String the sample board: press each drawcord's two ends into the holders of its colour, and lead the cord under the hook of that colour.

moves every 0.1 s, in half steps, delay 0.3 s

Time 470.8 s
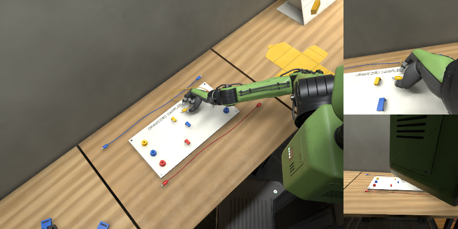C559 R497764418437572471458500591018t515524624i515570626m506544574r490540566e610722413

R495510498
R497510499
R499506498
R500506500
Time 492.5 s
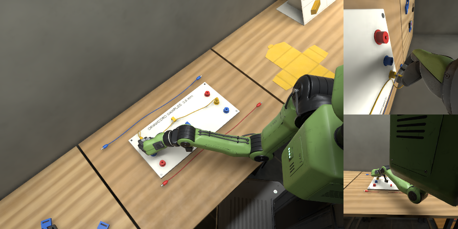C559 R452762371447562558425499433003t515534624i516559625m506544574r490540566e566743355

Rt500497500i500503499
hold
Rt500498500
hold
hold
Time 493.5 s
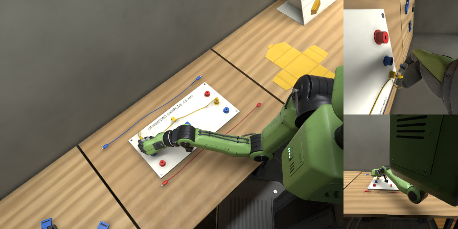C559 R451762371449564557425499434011t515528624i515565625m506544574r490540566e566743356

R492492507482514486500
R492492507482514486500
R494496507484512485500
R495496504487510488500
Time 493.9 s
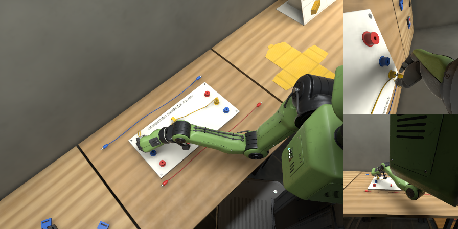C559 R450761372458574553420498440011t515528624i515565625m506544574r490540566e561742357

R496498501493506494500
hold
hold
hold
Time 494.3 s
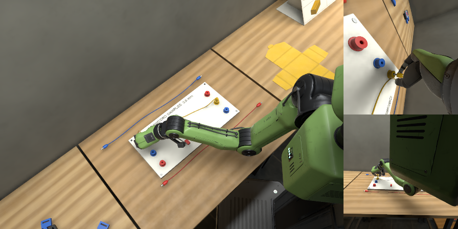C559 R449761374470583547415500447011t515528624i515565625m506544574r490540566e554739360

R498498501499500496500
R497498499498500490500
R496500500498500488500
R496500500497502486500
R496498501498502488500
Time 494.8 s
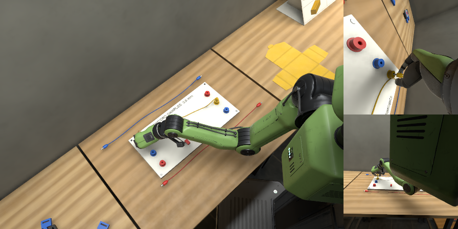C559 R449760374473584547415502447011t515528624i515565625m506544574r490540566e553738360

R498498501498500490500
R497500499500500494500
hold
hold
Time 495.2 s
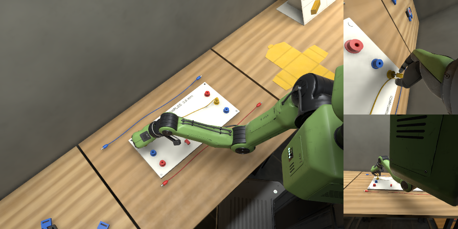C559 R448761374480587545415508448011t515528624i515565625m506544574r490540566e549737361

hold
R500500500500500496500
R498500501498500490500
R496500501498500490500
R496500501499500492500
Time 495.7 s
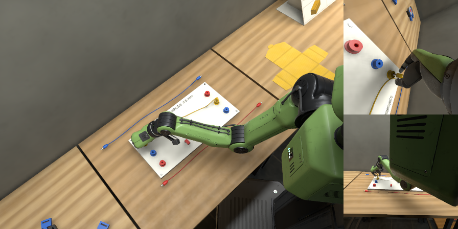C559 R448761374482587545415510448011t515528624i515565625m506544574r490540566e547736361

R498500501
hold
hold
Rt500505500i500498500
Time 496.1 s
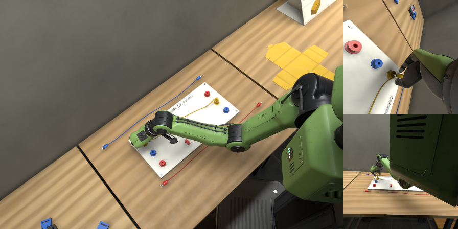C559 R447761374488589545416515448011t515528624i515565625m506544574r490540566e544734362

hold
Rt500505500i500498500
Rt500504500i500497500
Rt500504500
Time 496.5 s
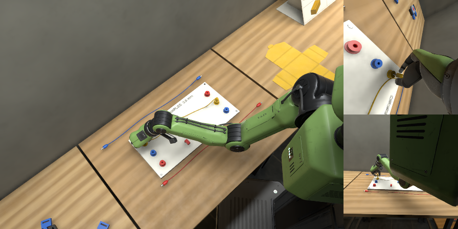C559 R447761374488589545416515448009t515530624i516564625m506544574r490540566e544734362

Ri500497500
Rt500501500i500499500
Rt501506498i501494498m500500499r500500499
Rt502511496i502489496m500500497r500500497
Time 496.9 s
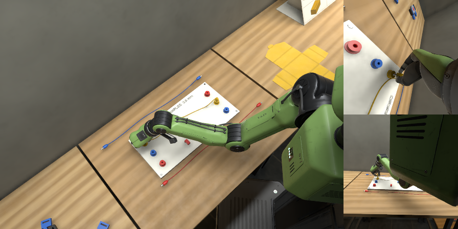C559 R447761374488589545416515448003t515535624i516562625m506544574r490540566e544734362

Rt502513495i502488496
Rm500500497r500500497
Ri501488496m500500497r500500497
Rt501512496m500500497
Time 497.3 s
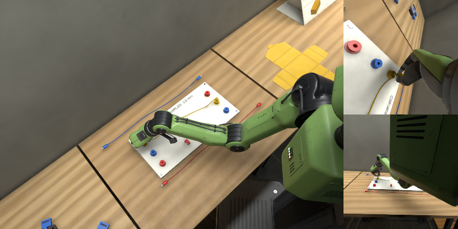C559 R447761374488589545416515448001t515536624i516560625m506544572r490540563e544734362

Rm500500497r500500497
hold
Rm500500497r500501497
hold
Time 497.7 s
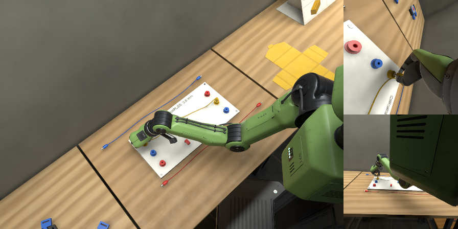C559 R447761374488589545416515448001t515536624i516560625m506544568r490540560e544734362

Rm500500497r500501498
hold
R501500497501498504500m500501498r500501499
R503498497503496507500
R506498498507494512500
R506498498508492516500
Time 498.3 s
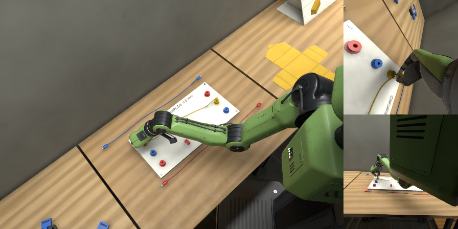C559 R447761374487588545416514447001t515536624i516560625m506544564r490542556e544734361

R507500497509490518500
R507500495512490519500
R507502497512490521500
R507502497512490521500
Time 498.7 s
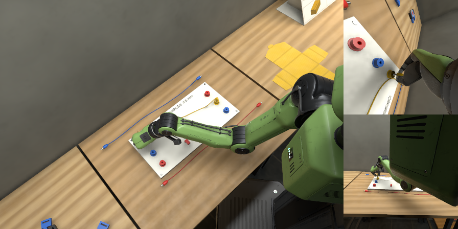C559 R448760373475584549418508443001t515536624i516560625m506545563r490542556e550737360

R507502497513492518500
R506502498513492517500
R504502499510494515500
R504502499509496514500
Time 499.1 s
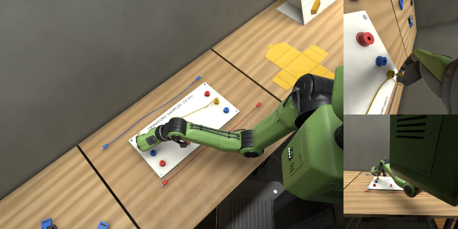C559 R450760372459574554422502438001t515536624i516560625m506545563r490542556e559741358

R504502499507496508500
R502502499503498503500
R500502500501500502500
hold
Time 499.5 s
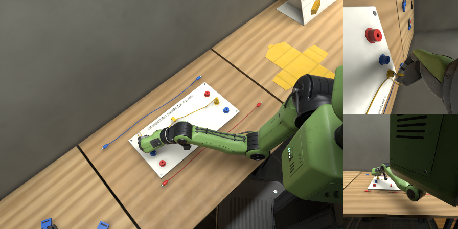C559 R450760372451566557424499435001t515536624i516560625m506545563r490542556e563742357

hold
R499500498
R499500496
hold
R499502498
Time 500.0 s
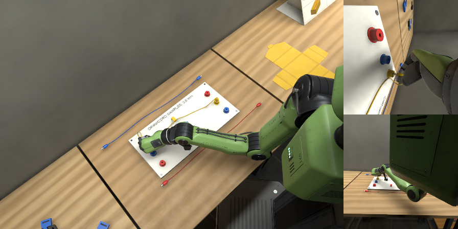C559 R450761372450565557424499435001t515536624i516560625m506545563r490542556e564743356

R500504500
R502504499
R500504500
R500504500
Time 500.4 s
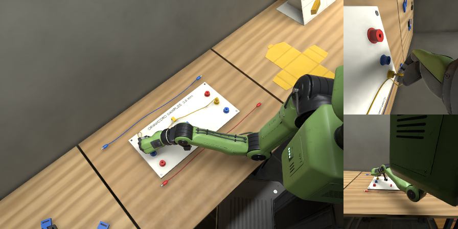C559 R450761372450565557424499435001t514536624i516560625m506545563r490542556e564743356

R500504500
hold
hold
Rt504516494i503484494r500501500
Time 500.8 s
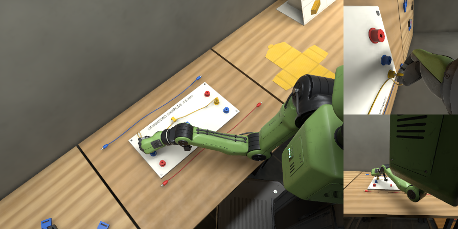C559 R450761372450565557424499435001t514536624i516560625m506545563r490542556e564743356

Rt504517494i503483494
hold
R501504502
R501506502
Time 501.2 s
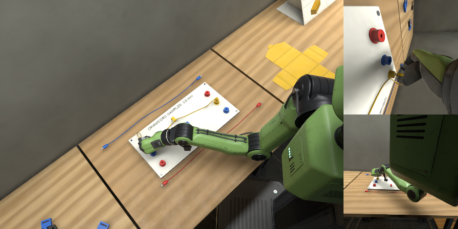C559 R450761372450565557424499435001t514537623i516560625m506545563r490543556e564743356

hold
R500506500
hold
R500504500
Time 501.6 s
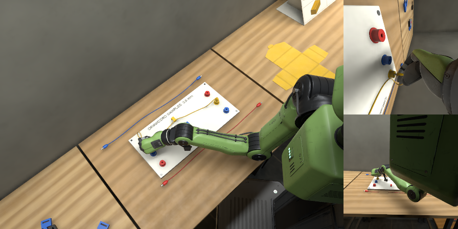C559 R451762372450565557424499435001t515537624i516560625m506545563r490543556e564743356

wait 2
R500506500
hold
R501508502
hold
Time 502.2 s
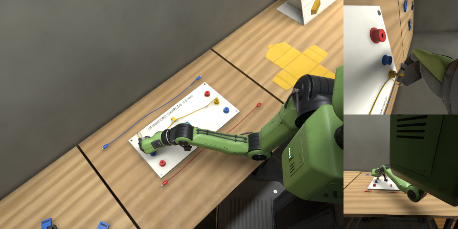C559 R450762372450565557424499435001t515537624i516560625m506545563r490543556e564743356

R502510499
hold
R500510500
hold
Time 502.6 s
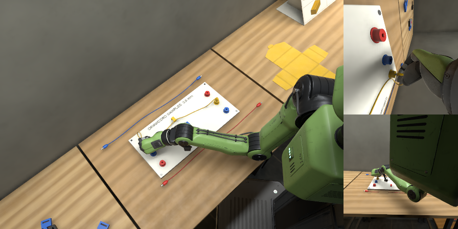C559 R450762372450565557424499435001t514537623i516560625m506545563r490543556e564743356

hold
Rt505523491i504477490
Rt506524490i505476489
R501510502t506525489i504475488
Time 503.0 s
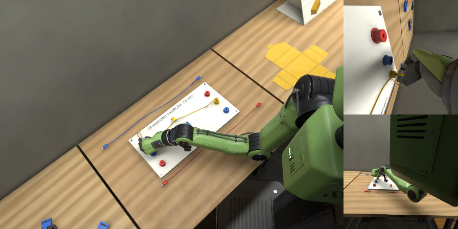C559 R451762372449565557424498435001t514537623i516560625m506545563r490543556e564743356

R501512502
R501512502
R501514502
hold
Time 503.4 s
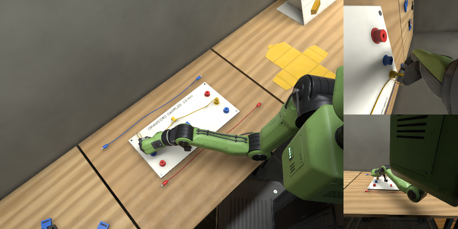C559 R451762372449564557424498435000t514537623i516560625m506545563r490543556e564743356

R501514502
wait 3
R501516504
hold
hold
R500514506
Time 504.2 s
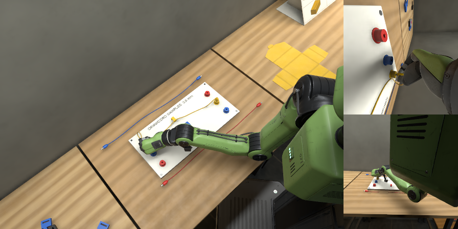C559 R451762372449564557424498435000t514538623i516560625m506545563r490543556e565743356

hold
R500514504499500496500
hold
hold
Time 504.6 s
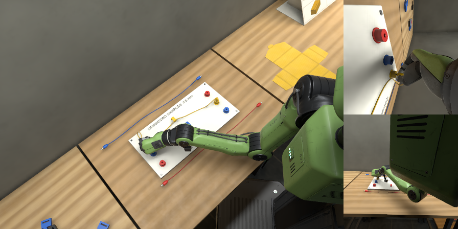C559 R451763372449564557424498435000t514538623i516560625m506545563r490543556e565743357

hold
R501514504
hold
R503516503
Rt507524490
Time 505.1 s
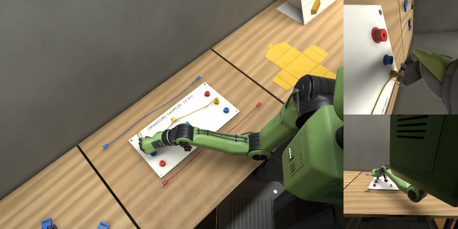C559 R451763372450565557424498435000t514538623i516560625m506545563r490543556e564743357

R503514503
hold
R503514501
hold
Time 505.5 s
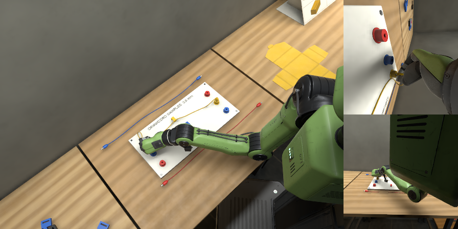C559 R451763372450565557424498435000t515538623i516560625m506545563r490543556e565743357

hold
R501510502
R498506501
R497502499
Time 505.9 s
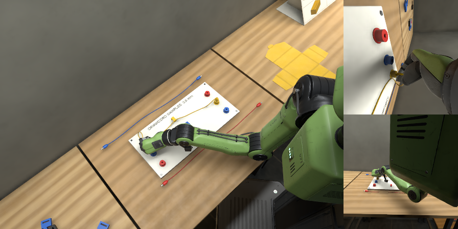C559 R451763372450565557424498435000t515538624i516560625m506545563r490543556e565743356

R497500499t504519492i504481492
R497500499t501507498i501493498
R497500499t499500500i499501500
Rt499498500i499502500
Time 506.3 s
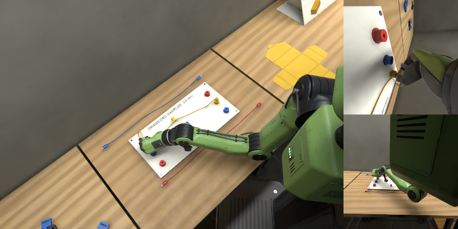C559 R451762372450565557424499435000t516537624i516559624m506545563r490543556e565743356

Ri499502500
hold
hold
R497498499i500499500
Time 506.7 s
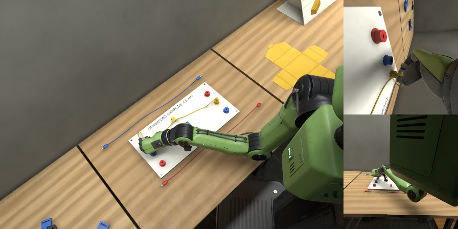C559 R451762372450565557424499435004t515534624i516562625m506545563r490543556e564743356

R497496499i500498500
R500494500t500501499
R500494500
hold
hold
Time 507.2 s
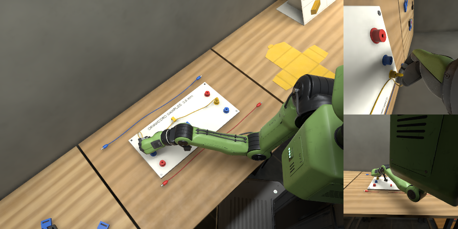C559 R450762372450565557424499435005t516534624i515561625m506545563r490543556e564743356

Rt499498501i500497501m500499511r500497510
hold
Rt499498501i500495500
Rt500504499i501494498
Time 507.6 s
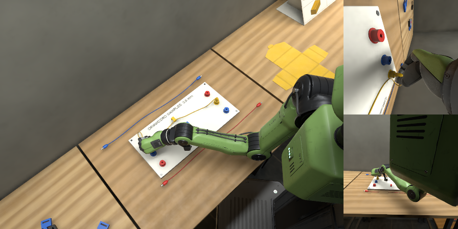C559 R450761372450565557424499435005t516534624i515561625m506545563r490543556e564743356

Rt501516495i503484494m500500498r500501498
R501500502t503525490i505476488m500500497r500500497
Rt503527489i505474487m500500497r500500497
Ri505474487m500500497r500500497
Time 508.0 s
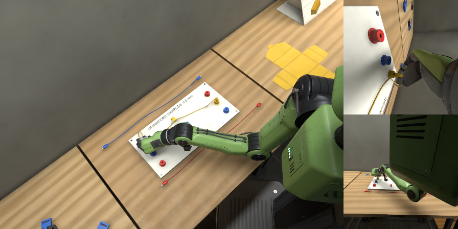C559 R450761372450565557424499435005t515532625i516558626m506544574r490540566e564743356

Rm500500497r500500497
Rm500500497r500500497
Rm500500497r500500497
R502502499t503528488i505472486m500500497
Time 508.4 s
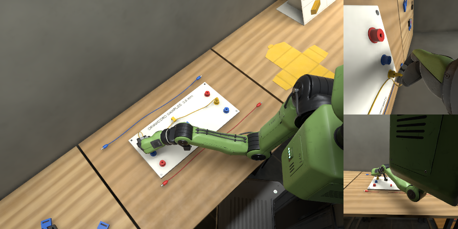C559 R450761372450565557424499435001t515534624i516557625m506544570r490540562e564743356

R502504499m500500497r500501497
R502506499
R502508499i506471485m500500497
R504510499m500501498r500501499
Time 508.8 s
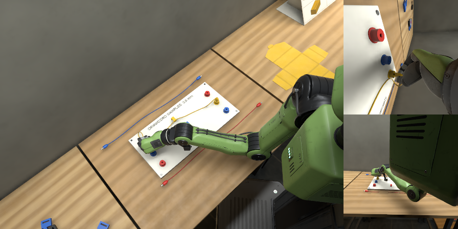C559 R450761372450565557424499435001t515535624i516557625m507544566r490541558e564743356

R504514499
hold
R504516500
R503518501
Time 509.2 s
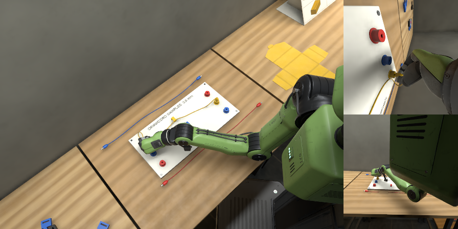C559 R450762372450565557424498435001t514535624i516557625m507545563r490542556e564743356

R503518501
hold
R505512502t507528488r500501500
R505512502
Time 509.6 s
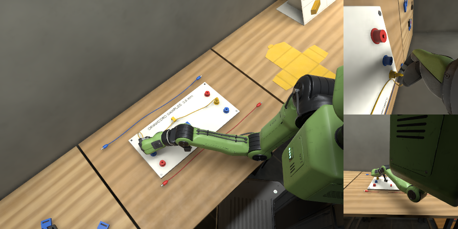C559 R450763372449565557424498435001t513535623i516557625m507545563r490542556e564743356

hold
hold
R505514502
R505516502
